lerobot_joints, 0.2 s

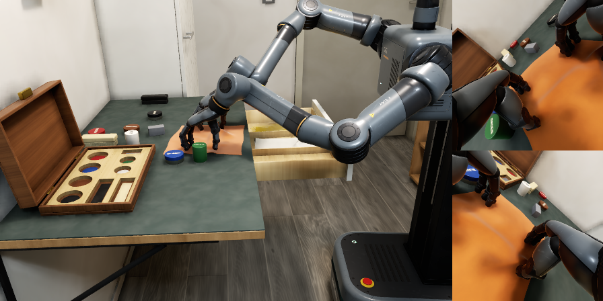R joints 107 36 -118 86 71 -40 84, 702 -13 817, 1 0 -100, 100 9 1, 57, tips 17 13 124, 27 82 125, 6 89 124, -16 87 121. L joints 47 35 -34 88 35 -74 32, 708 151 817, 2 0 -100, -99 16 -2, 65, tips 17 -8 124, 27 -87 125, 6 -92 125, -16 -89 121. Torso joints 503. Base. Camera 506 1247 1296, 11 -90 -41, -99 -10 -4
{"right_j1.pos": 106.7, "right_j2.pos": 35.5, "right_j3.pos": -118.0, "right_j4.pos": 86.0, "right_j5.pos": 70.8, "right_j6.pos": -39.6, "right_j7.pos": 84.3, "right_grip.pos": 59, "right_thumb_x.pos": 16.8, "right_thumb_y.pos": 12.6, "right_thumb_z.pos": 123.8, "right_index_x.pos": 26.8, "right_index_y.pos": 82.1, "right_index_z.pos": 124.6, "right_middle_x.pos": 5.6, "right_middle_y.pos": 89.4, "right_middle_z.pos": 124.4, "right_ring_x.pos": -16.2, "right_ring_y.pos": 87.5, "right_ring_z.pos": 121.1, "left_j1.pos": 47.0, "left_j2.pos": 34.6, "left_j3.pos": -34.3, "left_j4.pos": 87.6, "left_j5.pos": 35.1, "left_j6.pos": -74.2, "left_j7.pos": 32.1, "left_grip.pos": 68, "left_thumb_x.pos": 16.8, "left_thumb_y.pos": -8.1, "left_thumb_z.pos": 124.2, "left_index_x.pos": 27.2, "left_index_y.pos": -87.0, "left_index_z.pos": 125.3, "left_middle_x.pos": 5.6, "left_middle_y.pos": -92.1, "left_middle_z.pos": 124.6, "left_ring_x.pos": -16.3, "left_ring_y.pos": -88.6, "left_ring_z.pos": 121.2, "t1.pos": 503.3, "forward.pos": 0.0, "left.pos": 0.0, "turn_left.pos": 0.0}

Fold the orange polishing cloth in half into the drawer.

{"right_j1.pos": 106.5, "right_j2.pos": 35.4, "right_j3.pos": -118.1, "right_j4.pos": 85.6, "right_j5.pos": 70.5, "right_j6.pos": -39.5, "right_j7.pos": 84.5, "right_grip.pos": 60, "right_thumb_x.pos": 16.8, "right_thumb_y.pos": 4.6, "right_thumb_z.pos": 123.8, "right_index_x.pos": 27.8, "right_index_y.pos": 88.1, "right_index_z.pos": 124.6, "right_middle_x.pos": 5.6, "right_middle_y.pos": 88.4, "right_middle_z.pos": 124.3, "right_ring_x.pos": -16.2, "right_ring_y.pos": 88.5, "right_ring_z.pos": 121.1, "left_j1.pos": 47.1, "left_j2.pos": 34.5, "left_j3.pos": -34.4, "left_j4.pos": 87.3, "left_j5.pos": 35.1, "left_j6.pos": -74.0, "left_j7.pos": 32.1, "left_grip.pos": 66, "left_thumb_x.pos": 16.8, "left_thumb_y.pos": -1.1, "left_thumb_z.pos": 123.2, "left_index_x.pos": 27.2, "left_index_y.pos": -91.0, "left_index_z.pos": 124.3, "left_middle_x.pos": 5.6, "left_middle_y.pos": -91.1, "left_middle_z.pos": 124.6, "left_ring_x.pos": -16.3, "left_ring_y.pos": -91.6, "left_ring_z.pos": 121.2, "t1.pos": 503.1, "forward.pos": 0.0, "left.pos": 0.0, "turn_left.pos": 0.0}
